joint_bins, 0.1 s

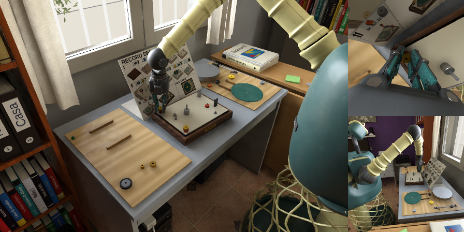R joints 130 17 36 101 -50 -52 127, 747 -65 82, 0 1 -100, -97 -23 0, 21. Torso joints 481. Base. Camera 383 780 734, 26 -75 -61, -95 -33 -1

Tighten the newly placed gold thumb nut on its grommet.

132 122 121 127 140 132 161 82 128 128 128 128
